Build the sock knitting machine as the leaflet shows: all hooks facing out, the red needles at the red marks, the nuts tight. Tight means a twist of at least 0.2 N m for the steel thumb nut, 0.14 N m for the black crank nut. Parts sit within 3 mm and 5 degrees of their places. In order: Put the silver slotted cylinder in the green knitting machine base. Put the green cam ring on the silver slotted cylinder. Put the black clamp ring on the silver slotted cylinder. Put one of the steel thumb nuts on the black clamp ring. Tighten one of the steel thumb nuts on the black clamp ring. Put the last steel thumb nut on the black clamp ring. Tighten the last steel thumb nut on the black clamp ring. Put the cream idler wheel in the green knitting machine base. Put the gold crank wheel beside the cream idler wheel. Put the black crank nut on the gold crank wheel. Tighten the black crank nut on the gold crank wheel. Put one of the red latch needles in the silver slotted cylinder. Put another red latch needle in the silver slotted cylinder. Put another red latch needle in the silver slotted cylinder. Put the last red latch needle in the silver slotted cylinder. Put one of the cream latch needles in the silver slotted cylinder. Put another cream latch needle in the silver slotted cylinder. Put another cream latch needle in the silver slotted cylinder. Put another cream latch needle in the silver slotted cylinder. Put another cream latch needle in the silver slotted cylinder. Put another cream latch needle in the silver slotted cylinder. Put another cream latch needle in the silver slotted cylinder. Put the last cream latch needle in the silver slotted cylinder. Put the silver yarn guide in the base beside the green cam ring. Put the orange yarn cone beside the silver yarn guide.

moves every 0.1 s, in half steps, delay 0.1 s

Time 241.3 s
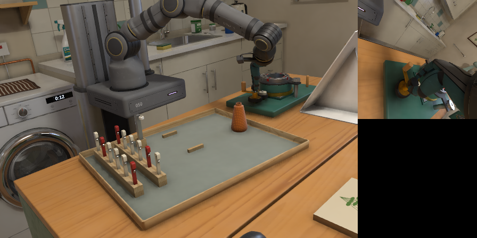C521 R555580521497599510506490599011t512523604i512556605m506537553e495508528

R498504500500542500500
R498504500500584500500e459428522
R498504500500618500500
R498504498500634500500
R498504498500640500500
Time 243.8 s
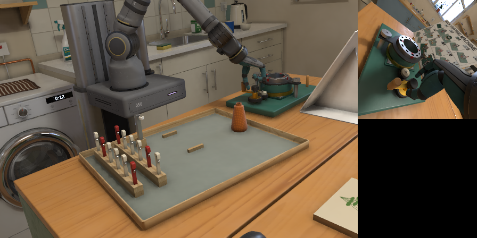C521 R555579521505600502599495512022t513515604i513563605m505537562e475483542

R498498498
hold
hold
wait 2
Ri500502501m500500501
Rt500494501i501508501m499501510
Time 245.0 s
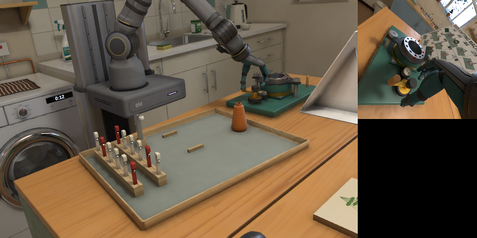C521 R555578521500600500597500523074t513493604i517587605m503573605e477483542

Rm500511499
hold
Rt500507501i500495501m500497500
Rt500513501i500489501m500488500
Rt500515501i500486501
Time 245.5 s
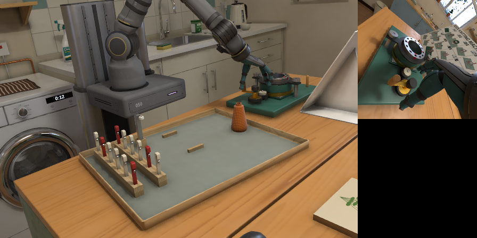C521 R555578521500600500597500523080t513493604i518586605m504586605e477483542

Rt500512500i500488500m500488500
Rt500512500i500489500m500488500
Rt500506500i500489500m500488500
Rt500506500i500496500m500495500
Rt500504500i500496500m500496500
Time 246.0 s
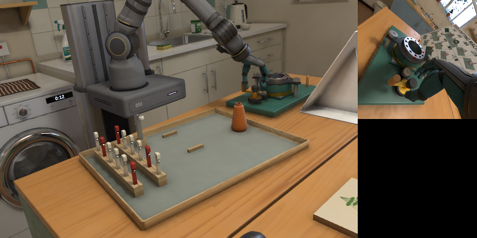C521 R555578521500600500597500523043t513510605i518566606m504566605e477483542

Rt500504500
Rt500501500
Rt500505499i500495499m500497499
Rt500501500i500498500m500499500
Ri500501500
Ri500502500m500501500
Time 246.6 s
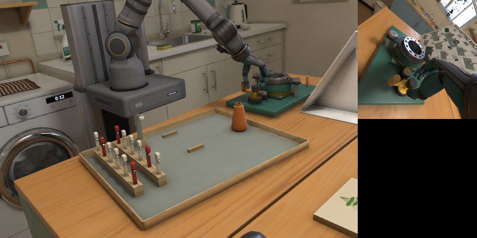C521 R555578521500600500597500523035t513515604i517563605m504563605e477483542

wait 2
R500502500500454500500
R500502500500410500500
R500502500500374500500
R498504500502360500500
R496506498502354500500e572582454
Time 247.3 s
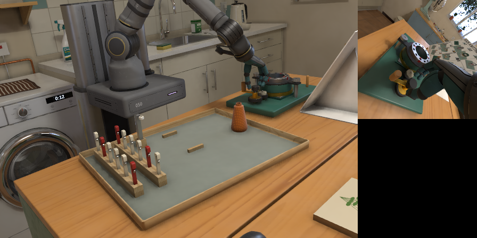C521 R555578521500600500584500555036t513515605i517564605m504564605e481487538

R496508498502352502500
R496508498500352502500
R496508498500360502500t500503500i500498500m500498500
R496506496500398502500t500505500i500496500m500495500
R498504498502440502500t500505500i500496500
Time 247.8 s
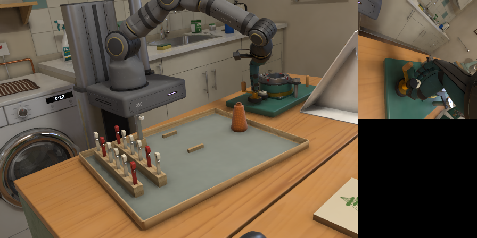C521 R555579521500600499501501600035t513515605i517563605m504563605e494504530

Rt500505500i500496500m500495500
R500502500500492500500t500504500i500496500m500495500
Rt500504500i500496500
Rt500499500i500496500m500495500
Rt500499500i500496500m500495500
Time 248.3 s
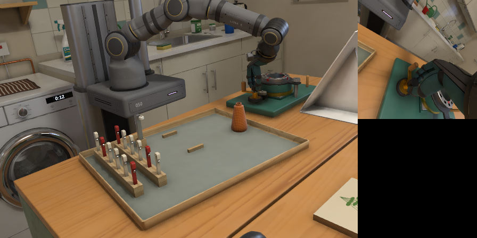C521 R555580521499600500475500597022t513521605i517557605m504556605e498511529

Rt500502500i501500500m499500500
Rt500508498i500498499m500500499
R500502498500508500500t501513497i500495499m500499499
R500502500500542500500t501515496i499492498m500496499
R498502502500584500500m500496499e465434510
R498502502500616500500i499491497m500495498
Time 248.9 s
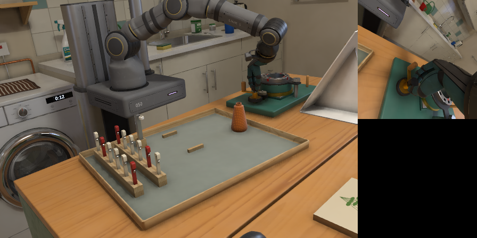C521 R555580521499600500484500599019t513523604i518555605m503554605e497510529

R498502500500634500500
R498500500500640500500t502514496i500492498
R498500498500642500500
R498500498500642498500e435424550
R498502498500642498500
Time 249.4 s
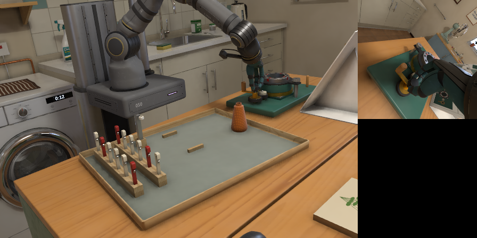C521 R555580521499600500567501574019t512523604i518554605m503553605e486493534

R498502500500642500500
R496502500500640500500
R496502498500630500500
R496504498500616500500
R498506500500606500500
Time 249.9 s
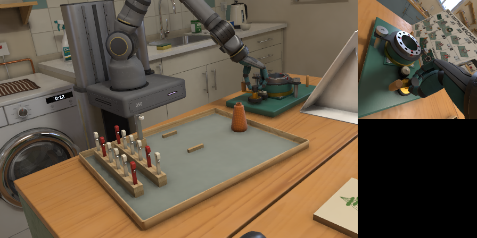C521 R555580521499600501600501491018t512524604i518556605m503554605e476482545

R498506500498600500500t502512497i499490497
R498504500496600500500e535578694
R500500500496604500500
R502496500494616498500
R504494500494628498500
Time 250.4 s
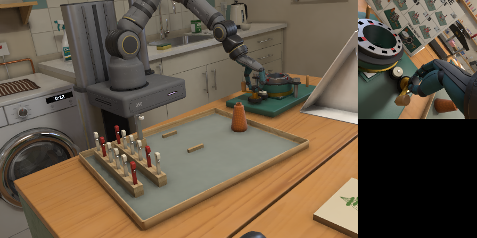C521 R554581521499600503571503430018t514525604i518557605m503554605e481490574

R504496502494636500500
R502498502494640500500
R502498500494642502500e567628486
R500500500494644502500
R500500500496644504500
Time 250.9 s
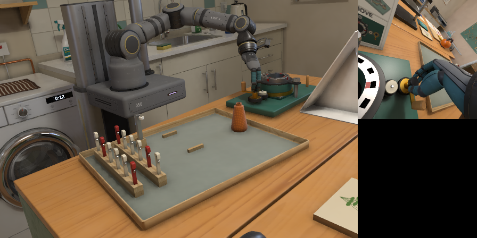C521 R555580521501600502488502401018t511524604i518555605m503554605e490521593

R498500500496628504500t502508498i500494498m501497499
R496500498498588504500t501501500i500499500m500499500
Rt501499500i500501500m500501500
Rt501498500i500502500
R498500500500506502500t501498500i500502500m500502500
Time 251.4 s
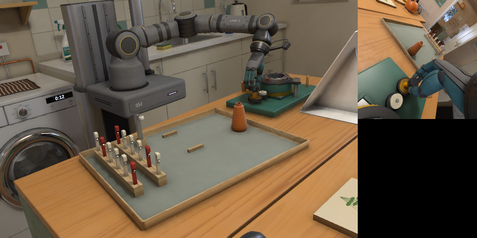C521 R555580521501600500430501429021t510522605i518557605m503555605e502530578

Rt501498500i500503500m500503500
Rt501493500i500507500m500508500
Rt501494500i500505500
Rt501496500
hold
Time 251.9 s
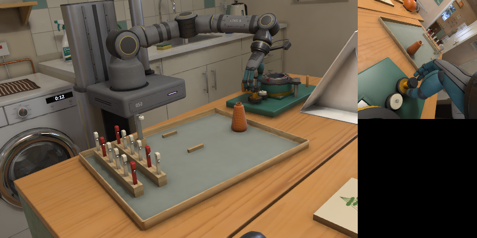C521 R555580521500600500429500430035t512515605i518563605m503562605e502530577

hold
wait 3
R500500498500462500500e482500537
R500498496500424500500
R500498498500392500500
R498496498500380500500
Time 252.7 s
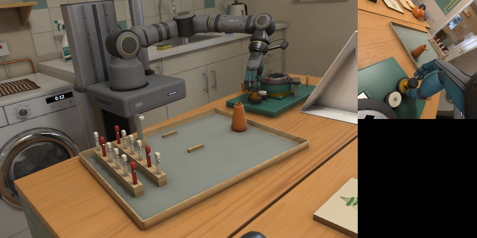C521 R555580521500600500445501416036t512515605i518563605m503563605e500529581

R498496498498376500500
R498496498498374500500e435424548
R498502500498374500500
R498506500496380498500t500504500i500497500m501497500
R498508500496412498500t500507500i500495500m501495500
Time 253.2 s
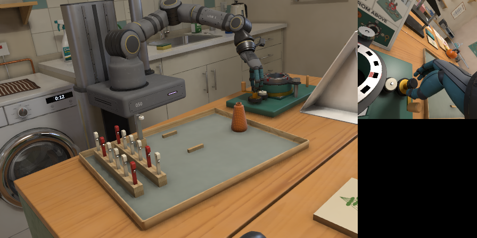C521 R556579521500600502525502403036t512515605i518563605m503563605e488517594

R498508500i500495500m500495500
R500504498498478500500t500505500i500495500m500495500
R500504498t500505500i500495500m500495500
Rt501500500i500495500m500495500
Rt500499500i500495500m500495500
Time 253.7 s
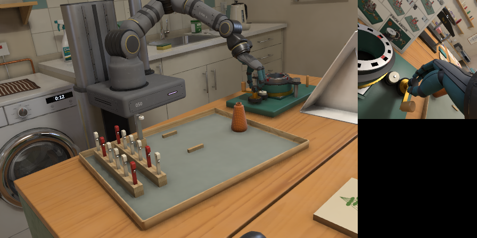C521 R555580521500600500553500415022t512521605i518556606m504556605e484505590

Ri499500500m500495500
Rt500507499i499497499m500499500
Rt501513497i499494498m500499499
Rt501517495i500490497m500497498
Rt501513497i500492498
R500502500500508500500
R500502498500544500500t502512497
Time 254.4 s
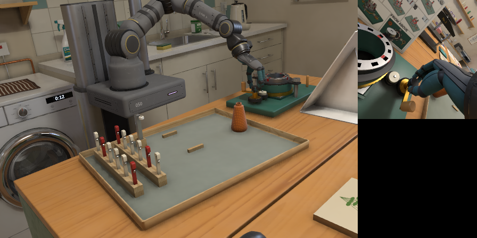C521 R555580521500600500553500415019t512523604i518555606m503554605e484505590

R500502500500588500500t502510498i499493498m500497499
R500502500500624500500
R500502500500642500500t502511497i499492498
R498502500498648500500t503513496i500491497m500496498
R498502498498650502500t503514496i500490497m501495498e579570409
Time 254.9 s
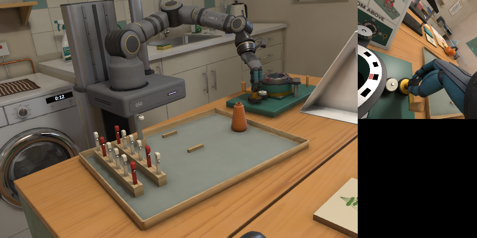C521 R556580521501600501503501400019t511523605i517555606m503555606e490521593

R498502498498650502500
R498502498498644502500t502510498i499492498m500495499
R496502500500606502500t501503499i499498499m500498499
R496502500500562502500t500499500i500501500m499500500
Rt500499500i500501500m500501500
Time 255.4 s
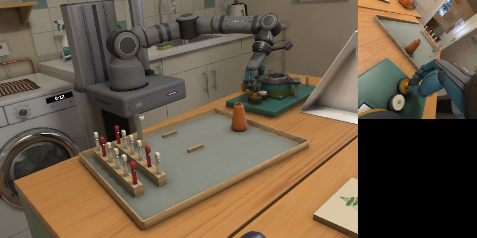C521 R556580521501600499420500440020t512523604i518555606m503555606e504531573

Rt500498500i500502500m500502500
Rt500498500i500502500m500503500
R500500498t500495500i500506500m500506500
Rt501494500i500507500m500507500
Ri500505500
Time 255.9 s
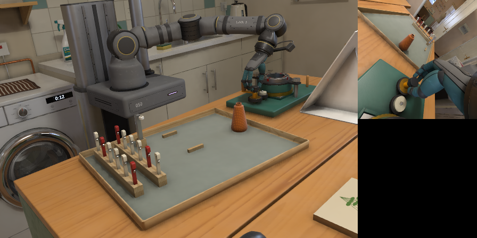C521 R555580521500600500414500449027t512519604i518559606m503559606e505531569

Rt501498500
hold
hold
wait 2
R500500500500456500500
R500498500500412500500e459490596
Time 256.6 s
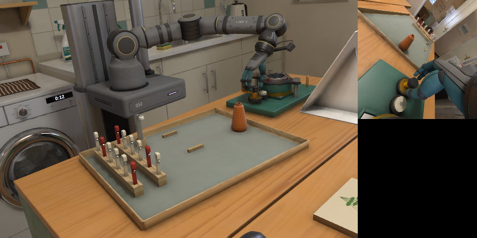C521 R556580521500600500414500449036t513515604i518564606m503564606e505531569

R500496500500374500500
R498496500498358500500
R498496498498352500500e418450607
R498494498498350500500
R496494498496348500500
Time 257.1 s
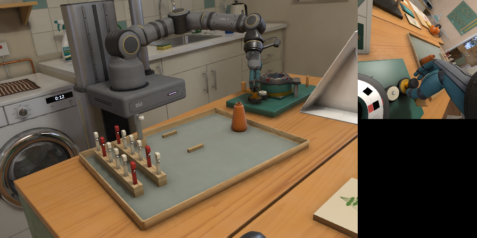C521 R556579521501600502479502402036t513515604i518564606m503564606e495526588

R496498498496356498500
R496504498496394498500
R496510500t500503500i500496500m500497500
R498510502t500506500i500494500m500494500
R500508500498492500500i500494500
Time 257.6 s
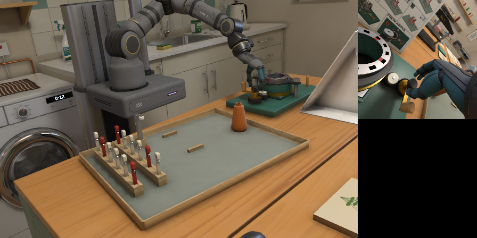C521 R556579521500600501552500414033t513517604i518562606m503563606e484506590

Rt500505500i500493500m500494500
Rt500504500i500493500m500494500
Rt500499500i500493500m500494500
Ri500498500m500494500
Rt500502500i499496499m500499500
